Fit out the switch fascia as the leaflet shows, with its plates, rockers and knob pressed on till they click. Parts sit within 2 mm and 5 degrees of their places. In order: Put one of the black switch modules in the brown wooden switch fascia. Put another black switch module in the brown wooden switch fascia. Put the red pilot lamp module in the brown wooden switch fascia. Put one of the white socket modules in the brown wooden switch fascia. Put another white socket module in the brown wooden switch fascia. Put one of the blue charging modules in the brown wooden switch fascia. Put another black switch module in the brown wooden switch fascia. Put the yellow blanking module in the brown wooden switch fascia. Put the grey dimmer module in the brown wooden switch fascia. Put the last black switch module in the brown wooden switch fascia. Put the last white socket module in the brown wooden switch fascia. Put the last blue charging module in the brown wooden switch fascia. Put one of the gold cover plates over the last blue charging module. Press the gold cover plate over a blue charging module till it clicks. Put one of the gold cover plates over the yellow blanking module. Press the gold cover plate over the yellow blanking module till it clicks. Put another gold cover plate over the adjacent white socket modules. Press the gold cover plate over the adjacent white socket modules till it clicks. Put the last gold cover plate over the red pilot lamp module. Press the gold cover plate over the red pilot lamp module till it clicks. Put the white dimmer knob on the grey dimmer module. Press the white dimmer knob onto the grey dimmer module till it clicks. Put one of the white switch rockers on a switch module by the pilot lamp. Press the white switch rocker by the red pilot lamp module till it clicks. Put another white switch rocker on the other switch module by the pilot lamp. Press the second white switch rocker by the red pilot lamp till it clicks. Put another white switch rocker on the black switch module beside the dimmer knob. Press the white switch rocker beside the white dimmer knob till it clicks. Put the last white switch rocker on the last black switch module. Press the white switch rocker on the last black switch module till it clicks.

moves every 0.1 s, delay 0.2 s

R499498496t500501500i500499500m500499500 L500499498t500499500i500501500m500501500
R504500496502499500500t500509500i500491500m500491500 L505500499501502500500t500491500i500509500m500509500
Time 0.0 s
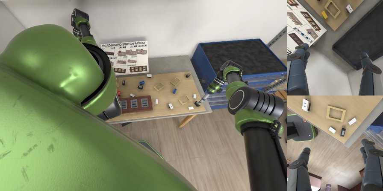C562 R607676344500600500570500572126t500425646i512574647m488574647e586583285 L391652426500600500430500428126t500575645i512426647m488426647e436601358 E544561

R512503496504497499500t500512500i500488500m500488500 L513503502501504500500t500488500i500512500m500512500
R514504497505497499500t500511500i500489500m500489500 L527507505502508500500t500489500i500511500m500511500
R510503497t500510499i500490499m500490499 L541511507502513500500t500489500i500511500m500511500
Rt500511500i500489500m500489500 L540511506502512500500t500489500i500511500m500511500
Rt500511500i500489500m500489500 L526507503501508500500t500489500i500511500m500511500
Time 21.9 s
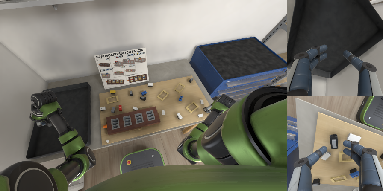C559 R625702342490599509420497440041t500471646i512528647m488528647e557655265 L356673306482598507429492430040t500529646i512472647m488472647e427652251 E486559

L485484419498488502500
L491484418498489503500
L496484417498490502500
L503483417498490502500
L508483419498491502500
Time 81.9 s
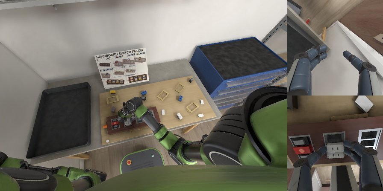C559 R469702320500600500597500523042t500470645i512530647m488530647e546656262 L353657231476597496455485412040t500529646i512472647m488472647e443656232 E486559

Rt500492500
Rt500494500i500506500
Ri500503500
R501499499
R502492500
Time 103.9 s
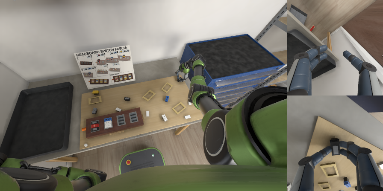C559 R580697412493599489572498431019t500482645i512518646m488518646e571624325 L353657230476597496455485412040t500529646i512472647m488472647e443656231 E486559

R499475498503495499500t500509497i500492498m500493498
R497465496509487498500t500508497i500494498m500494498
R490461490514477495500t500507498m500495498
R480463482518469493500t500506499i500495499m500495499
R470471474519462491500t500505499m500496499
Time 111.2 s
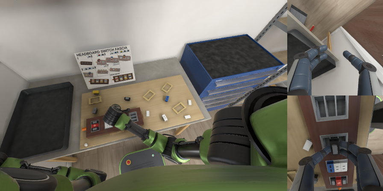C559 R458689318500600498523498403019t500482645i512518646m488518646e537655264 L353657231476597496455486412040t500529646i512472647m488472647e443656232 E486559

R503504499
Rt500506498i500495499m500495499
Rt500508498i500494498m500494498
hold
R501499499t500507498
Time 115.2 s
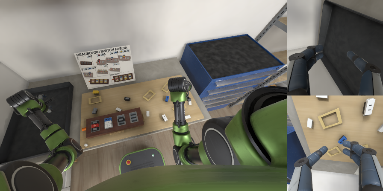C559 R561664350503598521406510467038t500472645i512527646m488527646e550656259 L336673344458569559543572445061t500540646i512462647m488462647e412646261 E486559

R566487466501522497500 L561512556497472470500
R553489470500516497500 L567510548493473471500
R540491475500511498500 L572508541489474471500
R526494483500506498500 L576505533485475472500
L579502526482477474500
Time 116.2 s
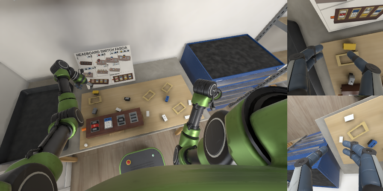C559 R594657334514597520401514502038t500472645i512527646m488527646e549656255 L391680377492599510600508495061t500540646i512462647m488461647e413627293 E486559

L514505499
L505514499
L501523499
L500525499
L500522499
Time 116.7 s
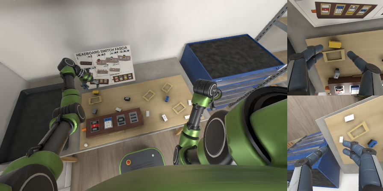C559 R594657334515597520401514502038t500472645i512527646m488527646e549656256 L400682378500600500600500502061t500540646i512462647m488461647e416623297 E486559

L500515498
hold
hold
L500500499
hold
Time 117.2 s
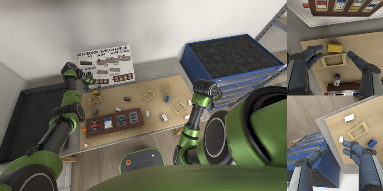C559 R594657334515597520401514502038t500472645i512527646m488527646e549656255 L400690378500600500600500502061t500540646i512462647m488461647e415623298 E486559

hold
hold
hold
R500500499
R499500499 L501498499
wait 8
L500504498
L501509498500500499500
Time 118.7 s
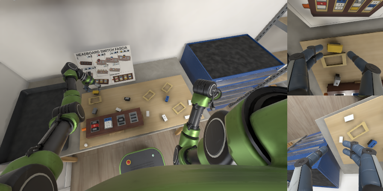C559 R593658334515597520401514502038t500472645i512527646m488527646e549656255 L401689378500600500600500502061t500540646i512462647m488461647e415623298 E486559

L501511498
L501511498
L500509499
L500509499
hold
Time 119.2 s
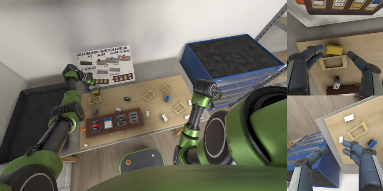C559 R593658334515597520401514502038t500472645i512527646m488527646e549656255 L401693378501600500600499502061t500540646i512462647m488461647e415622298 E486559

hold
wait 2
Lt500496500i500504500m500504500
Lt500492500i500507500m500507500
Lt500491499i500507499m500507499
Lt500498500i500503500m500503500
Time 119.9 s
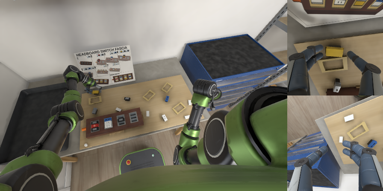C559 R593658334515597520401514502038t500472645i512527646m488527646e549656255 L401695378500600500600500502060t500539646i512462647m488462647e415621299 E486559

Lt500496500i500505500m500505500
Lt500488497i500509498m500509498
Lt500497500i500503500m500503500
Lt500492499i500507499m500507499
L500498498t500492499i500507499m500507499
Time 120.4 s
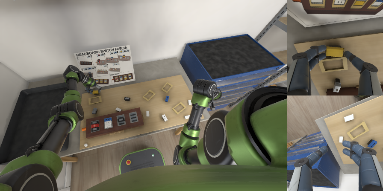C559 R593658334515597520401514502038t500472645i512527646m488527646e549656255 L401695378500600500600500502041t500529645i512471646m488471646e415621299 E486559

L500491498
L501482498t500494499i500505499m500505499
L503468497501499501500t500497499i500503499m500503499
L506459493502499501500t500498499i500502499m500502499
L514459484503498501500t500499500i500501500m500501500
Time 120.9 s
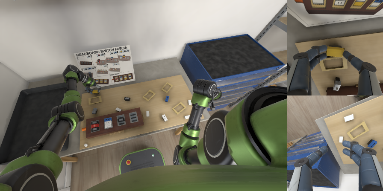C559 R593658334515597520401514502038t500472645i512527646m488527646e549656255 L401693378500600500600500502039t500528645i512472646m488472646e415622298 E486559

L524466472503497501500
L537479459504496500500t500495499i500504499m500504499
L546489448504496500500t500494498i500505499m500505499
L553496441503495500500i500506499m500506499
L555499438502495499500t500495499i500505499m500505499
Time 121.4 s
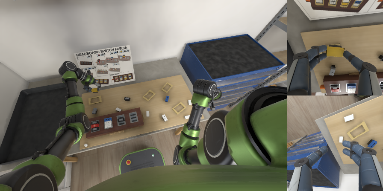C559 R593658334515597520401514502038t500472645i512527646m488527646e549656255 L408679370499600504600501506040t500529645i512472646m488471646e421635287 E486559

L556500437501494499500
L556500437500494498500
L556500437498494498500
L557500438497494498500
L556500439496494498500
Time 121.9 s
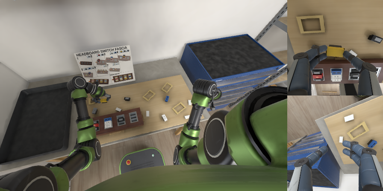C559 R593658334515597520401514502038t500472645i512527646m488527646e549656256 L430678346499600508599500513039t500528645i512472646m488472646e434651260 E486559

L554501440495495498500i500504499
L548503446495496499500m500504500
L540506454496497499500t500496500i500504500
L528511468497498500500
L516514480t500496499
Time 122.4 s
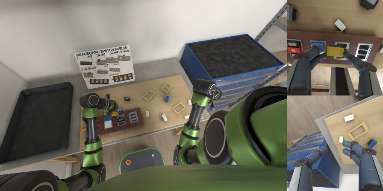C559 R593658335515597520401514502038t500472645i512527646m488527646e549656256 L453678320500600503598500521039t500528645i512472646m488472646e442656236 E486559

L508512490t500497499i500502499m500502499
L503507496499500499500t500498499
Li500501500m500501500
Lt500498500
Lt500495499i500503499m500503499
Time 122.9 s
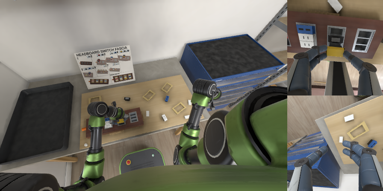C559 R593658335515597520401514502038t500472645i512527646m488527646e549656256 L461683312500600500597500523040t500529645i512472646m488472647e442656226 E486559

Li500504499m500505499
Lt500496499m500504499
hold
Lt500497500i500503500m500503500
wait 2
L499502499501499500500t500497499i500502499m500502499
L499506499502498501500t500498499
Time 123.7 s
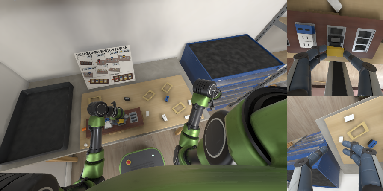C559 R593658335515597520401514502038t500472645i512527646m488527646e549656256 L460683312500600500597500523040t500529645i512472647m488472647e442656226 E486559

L499509499i500501500
L500509498t500499500m500501500
L500509499501499500500t500495500i500503500m500503500
L500509499t500494499i500505499m500505499
L500509499
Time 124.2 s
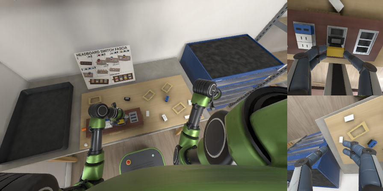C559 R593658335515597520401514502038t500472645i512527646m488527646e549656256 L460686312499600501597500525041t500529645i512472647m488472647e442655225 E486559

L500509499t500496499i500504499m500504499
L500509499t500497499i500503499m500503499
L500508499t500498500m500502500
L500506499t500498500i500502500
Lt500498500
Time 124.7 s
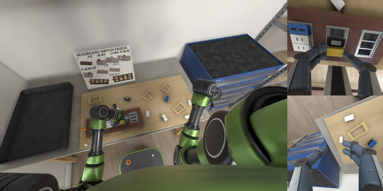C559 R593658335515597520401514502038t500472645i512527646m488527646e549656256 L460690312499600502597500525040t500529645i512472647m488472646e442655223 E486559

Li500501500
Lt500498500m500501500
hold
Lt500499500
Li500501500m500501500
Lt500500499i500501500m500501500
Lt500502500i500498500m500498500
Lt500503500i500497500m500497500
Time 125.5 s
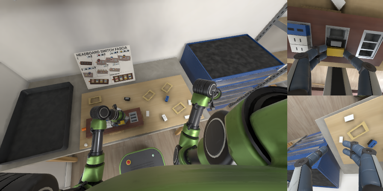C559 R593658335515597520401514502038t500472645i512527646m488527646e549656256 L460691312499600502597500525041t500529646i512472647m488472647e442655223 E486559

Lt500504500i500495500m500495500
Lt500508500i500491500m500492500
Lt500508500i500492500m500492500
hold
hold
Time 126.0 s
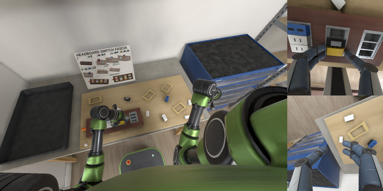C559 R593658335515597520401514502038t500472645i512527646m488527646e549656256 L460691312499600502597500525050t500534646i512467647m488467647e442655223 E486559

hold
L499495499
L499488499
L495481501500498500500
L487477505500493500500
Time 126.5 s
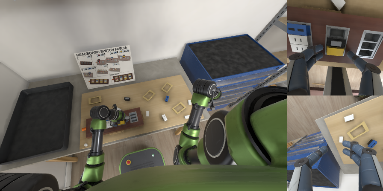C559 R593658335515597520401514502038t500472645i512527646m488527646e549656256 L460690312499600502597500525061t500540646i512461647m488461647e442655223 E486559

L474479511500486500500
L459485518499477500500
L447492523499469500500
L439497527500461500500
L434499529500456500500
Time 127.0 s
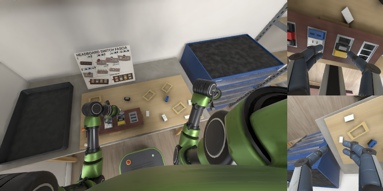C559 R593658335515597520401514502038t500472645i512527646m488527646e549656256 L450683317500600501590500543061t500540646i512461647m488461647e442656227 E486559

L432499530500453500500
L433499530500453500500
L436500528500456501500
L443504525500463501500
L454510521501471501500
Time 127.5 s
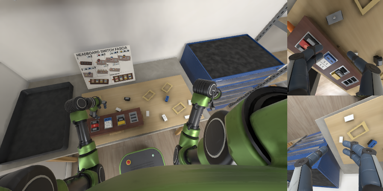C559 R593658335515597520401514502038t500472645i512527646m488527646e549656256 L423682329501600500547500588061t500540646i512461647m488461647e441656236 E486559

L468516514501480501500
L482519507501487501500
L492517502500493501500
L498510500
hold
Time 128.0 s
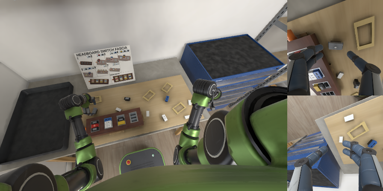C559 R593658335515597520401514502038t500472645i512527646m488527646e549656256 L408688336501600500513500599061t500540646i512461647m488461647e438655242 E486559

hold
hold
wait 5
L500505500
L501510500
L501512500
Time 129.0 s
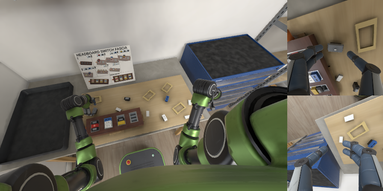C559 R593658335515597520401514502038t500472645i512527646m488527646e549656256 L407689337500600500511500599061t500540646i512461647m488461647e438655242 E486559

L501512500
L500510500501501501500
L500509499
L500506499
L500503499500500500500
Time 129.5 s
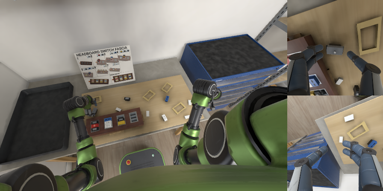C559 R593658335515597520401514502038t500472645i512527646m488527646e549656256 L407694337500600500512500599061t500540646i512461647m488461647e438655241 E486559

hold
hold
hold
Lt500492500i500508500m500508500
Lt500496499i500503499m500503499
Lt500486497i500511498m500511498
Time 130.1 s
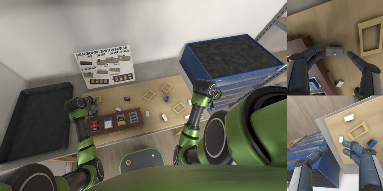C559 R593658335515597520401514502038t500472645i512527646m488527646e549656256 L407696337500600500512500599061t500540646i512461647m488461647e438655241 E486559

Lt500495500i500505500m500505500
Lt500496501
Lt500495500i500504500m500504500
Lt500485496i500512497m500512497
Lt500481494i500516496m500515496
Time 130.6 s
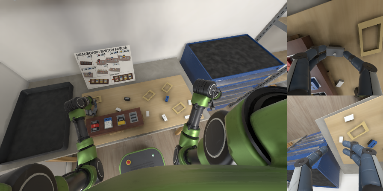C559 R593658335515597520401514502038t500472645i512527646m488527646e549656256 L407696337500600500512500599042t500530645i512470647m488470647e438655241 E486559

L500495499t500487496i500512497m500511497
L500488499t500490497i500510498m500509498
L502476499500503500500t500493499i500507499m500507499
L504464498500508500500t500494499i500506499m500506499
L511459496500515500500t500495499m500505499
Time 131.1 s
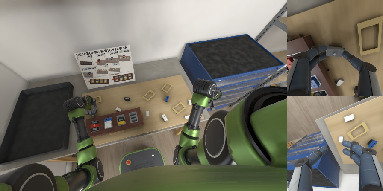C559 R593658335515597520401514502038t500472645i512527646m488527646e549656256 L407693337500600500512500599038t500527644i512472646m488472646e438655241 E486559

L522462493500521500500t500495499i500505499
L536472490500528500500t500496499i500504499m500504499
L549484486500535500500m500503500
L558493483500540499500t500497500
L563497482499544499500i500503500
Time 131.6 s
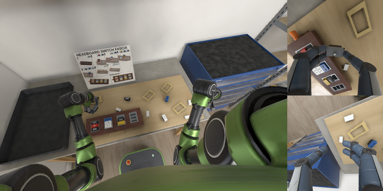C559 R593658335515597520401515502038t500472645i512527646m488527646e549656256 L416679335499600501539500592039t500528645i512472646m488472646e438655243 E486559

L566499481499545499500
L568500481499545499500
L565502482500541499500t500497500i500502500m500502500
L558505483500535499500t500498500m500501500
L545509486499525499500t500499500i500501500
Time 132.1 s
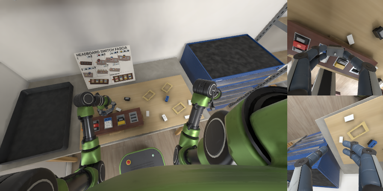C559 R593658335515597520401514502038t500472645i512527646m488527646e549656256 L443678327499600500586501551040t500528645i512472647m488472647e441655240 E486559

L529515491499516499500
L515515495
Lm500501500
L502504498
Lt500499500
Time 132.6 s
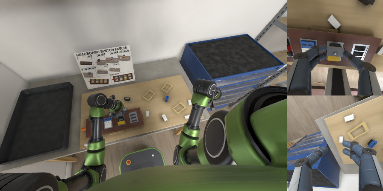C559 R593658335515597520401514502038t500472645i512527646m488527646e549656256 L458683323499600500597501524040t500529646i512471647m488471647e442656238 E486559

hold
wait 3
Lm500500499
hold
Li500501500
L499501499m500501500
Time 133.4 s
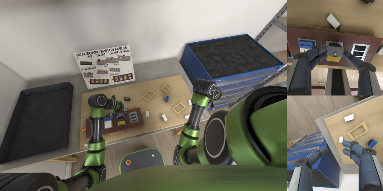C559 R593658335515597520401514502038t500472645i512527646m488527646e549656256 L458683323500600500597500524041t500529646i512471647m488471647e442656237 E486559

L499503498501500500500
L498506497
L498508498501500501500
L499508498
L500509498
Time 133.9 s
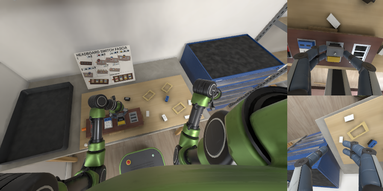C559 R593658335515597520401514502038t500472645i512527646m488527646e549656256 L458684323500600500597500524041t500529646i512471647m488471646e442656236 E486559

L500509498
L500509499501500500500
L499508499
L499508499
L499507499
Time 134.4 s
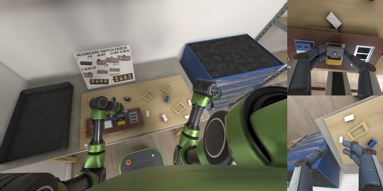C559 R593658335515597520401514502038t500472645i512527646m488527646e549656256 L458688323499600501597501524041t500529646i512471647m488471646e442656235 E486559

hold
hold
hold
hold
hold
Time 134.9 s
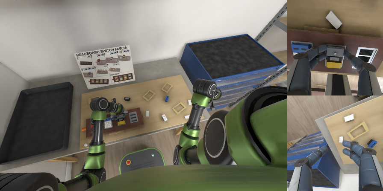C559 R593658335515597520401514502038t500472645i512527646m488527646e549656256 L458691323499600502597501524041t500529646i512471647m488471646e442656234 E486559

hold
hold
L499500499
hold
Lt500499499
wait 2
Lt500498500m500501500
Lt500499500
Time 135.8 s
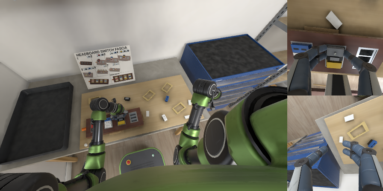C559 R593658335515597520401514502038t500472645i512527646m488527646e549656256 L457691323499600502597501524041t500529645i512471647m488471646e442656234 E486559

Lt500499500i500500499m500499500
Lt500501500i500498500m500498500
Lt500503500i500497500m500497500
Lt500505500i500495500m500496500
Lt500508500i500492500m500493500
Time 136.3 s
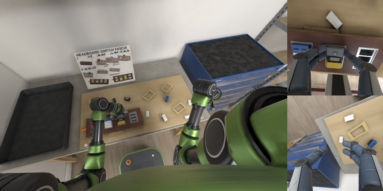C559 R593658335515597520401514502038t500472645i512527646m488527646e549656256 L457691323499600502597501524043t500530646i512470647m488471647e442656234 E486559

Lt500507500i500493500m500493500
hold
hold
hold
L500497499
L500492499
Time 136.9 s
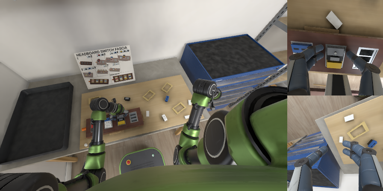C559 R593658335515597520401514502038t500472645i512527646m488527646e549656256 L457691323499600502597501524059t500539645i512462647m488463647e442656234 E486559

L500485499
L500478499
L500476499
L500479499
L500485499
